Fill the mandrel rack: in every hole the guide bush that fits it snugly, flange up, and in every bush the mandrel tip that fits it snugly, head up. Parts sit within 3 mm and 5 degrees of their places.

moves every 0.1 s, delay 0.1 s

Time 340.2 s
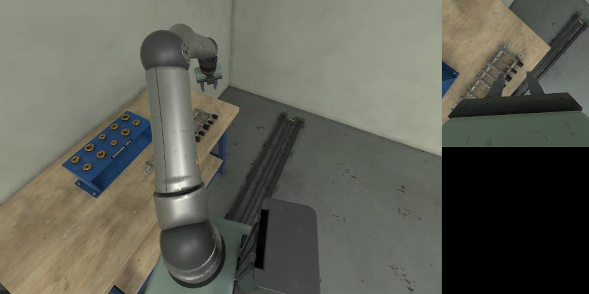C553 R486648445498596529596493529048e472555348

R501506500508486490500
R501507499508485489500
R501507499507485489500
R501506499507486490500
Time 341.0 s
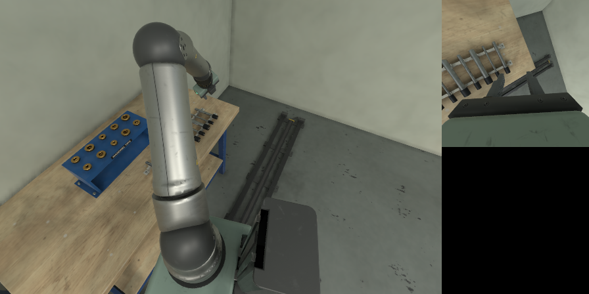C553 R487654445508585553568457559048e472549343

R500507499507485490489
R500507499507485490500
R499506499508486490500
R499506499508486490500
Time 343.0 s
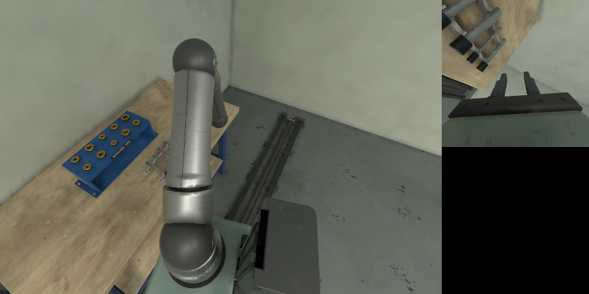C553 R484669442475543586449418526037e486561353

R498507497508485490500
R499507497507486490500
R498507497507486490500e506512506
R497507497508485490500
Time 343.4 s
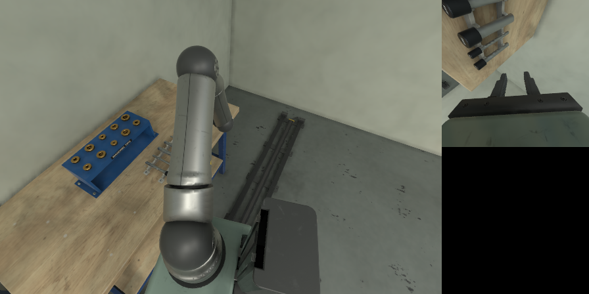C553 R483672440462538584433426504037e487566356

R498507497508485490500
R498508496507486490500
R498508496507486490500
R498507496508486490500
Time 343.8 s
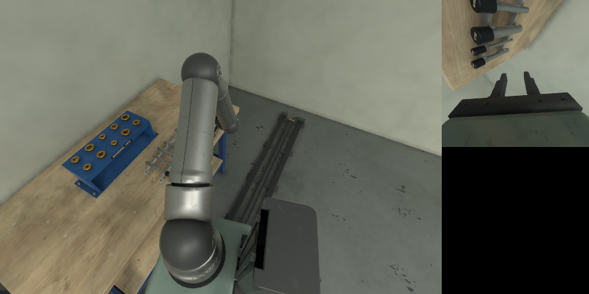C553 R482675439450536579424438480037e489572359

R498507496508485490500
R498508496507485490500
R498509496507486490500
R498508496508486490500
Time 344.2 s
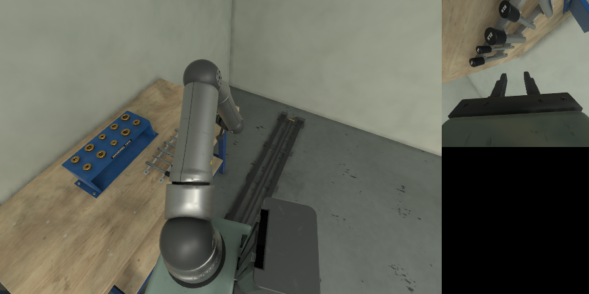C553 R481678437439536570423453456037e489578361

R499508496508486490500
R499508495507486490500
R498508495507485490500
R498509496507485490500
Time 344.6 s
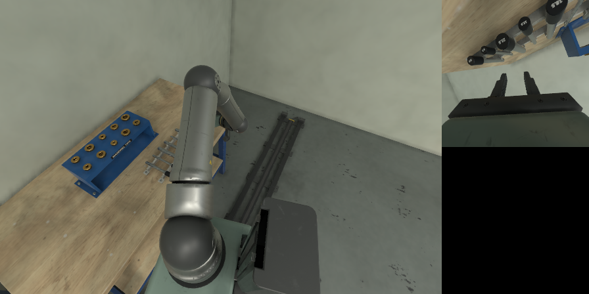C553 R480682435430539560429471436037e488583363

R499509496507486490500
R499509495508486490500
R500508496508486491500
R500509496506488492500
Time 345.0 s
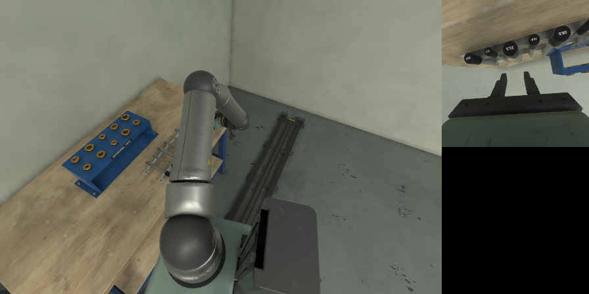C553 R480686433424543549442490419037e487587365

R499509497505491493500
R499511498503495496500
R500513499
R500509500500499500500
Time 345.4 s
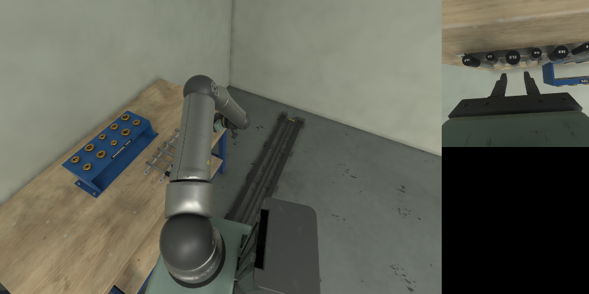C553 R480690432423547543452499412037e486591366

hold
hold
hold
R499508501
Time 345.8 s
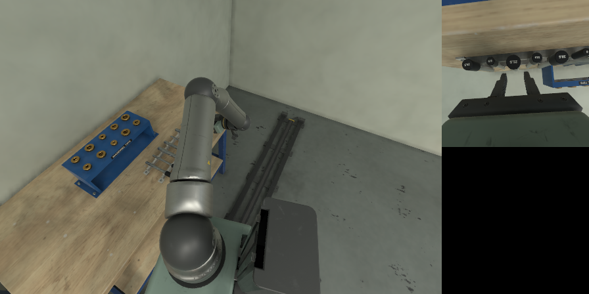C553 R480692432422547542452499412037e487594366

R497516502500501500500
R498518502
R499515501
R500510500
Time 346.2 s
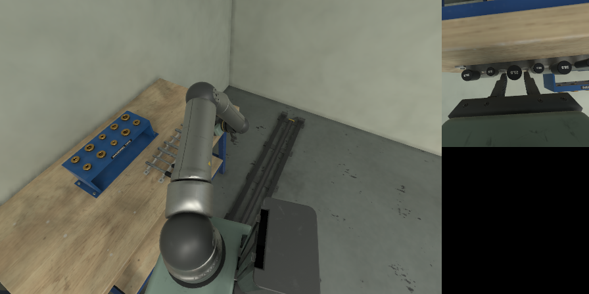C553 R479698432422547543452499412037e487598367

R500506500
hold
R501501500
R500500500500500500463
R500500500
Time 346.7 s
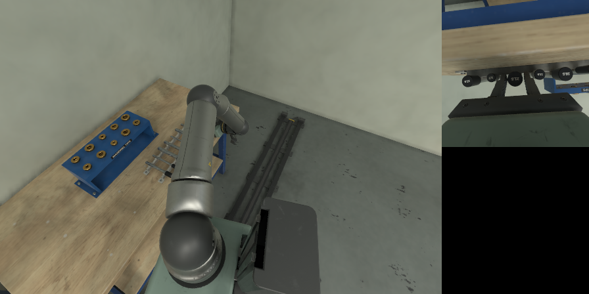C553 R479700432422547543452499413037e487601367

hold
hold
R500499500500500499500
R500497500499500497500
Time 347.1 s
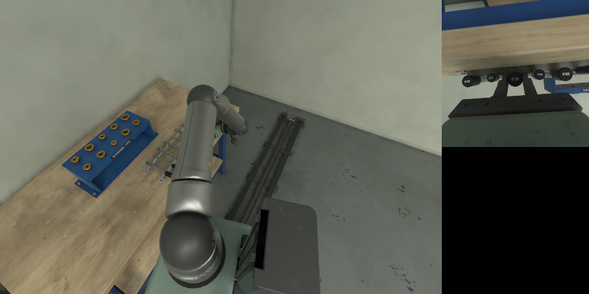C553 R479700432422547543452499412029e487601367

R500493500497500495500
R499489501494500490500
R497485502493500487500
R496483502492500485500
